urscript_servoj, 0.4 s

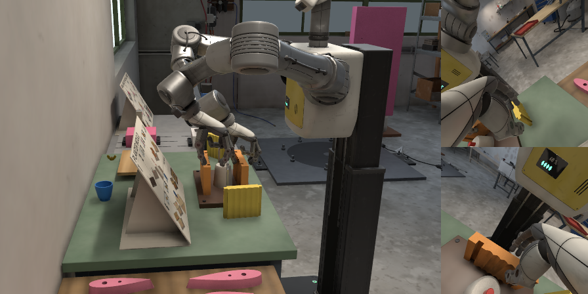R joints 99 26 -111 111 -47 56 75, 297 6 916, 0 -6 -100, -100 0 0, 39, tips 14 24 134, 26 79 135, 6 78 135, -11 43 71. L joints 98 67 -95 125 134 -85 -116, 425 240 1002, 0 0 -100, 100 -3 0, 35, tips 14 -25 134, 26 -76 136, 7 -76 135, -11 -43 71. Torso joints 722. Base. Camera 564 1466 1448, -12 -94 -31, -99 12 1
servoj([1.7253, 0.4568, -1.9321, 1.9324, -0.8132, 0.9835, 1.3135]) # right
rq_move(160) # right
set_thumb([0.014, 0.024, 0.134]) # right
set_index([0.026, 0.079, 0.135]) # right
set_middle([0.006, 0.078, 0.135]) # right
set_ring([-0.011, 0.043, 0.071]) # right
servoj([1.7033, 1.1778, -1.6636, 2.1767, 2.3361, -1.4872, -2.0188]) # left
rq_move(170) # left
set_thumb([0.014, -0.025, 0.134]) # left
set_index([0.026, -0.076, 0.136]) # left
set_middle([0.007, -0.076, 0.135]) # left
set_ring([-0.011, -0.043, 0.071]) # left
set_torso([0.722])
set_base([0.000, 0.000, 0.0000])

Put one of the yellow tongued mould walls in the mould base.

servoj([1.7881, 0.6508, -1.8763, 2.0578, -0.7978, 1.1134, 1.2184]) # right
rq_move(144) # right
set_thumb([0.013, 0.020, 0.134]) # right
set_index([0.026, 0.081, 0.135]) # right
set_middle([0.006, 0.082, 0.135]) # right
servoj([1.7038, 1.1760, -1.6634, 2.1758, 2.3367, -1.4873, -2.0177]) # left
